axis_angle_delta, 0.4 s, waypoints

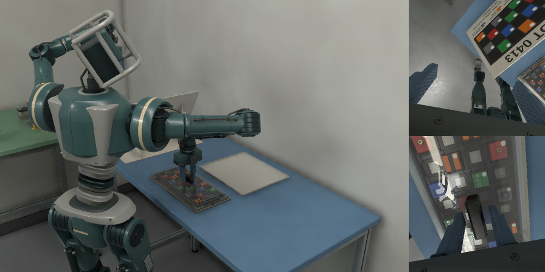R 313 -210 54, 1 1 -100, 86 -51 0, 36. L 479 251 408, 0 0 -100, 0 -100 0, 110. Base. Camera -1090 -883 910, 84 36 -40, 39 -92 0

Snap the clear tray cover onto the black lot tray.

right position: 0.0 -0.1 4.7; rotation: -0.19 0.98 -0.03 1.0; gripper: 6.2
base: 0.0 0.0 0.0
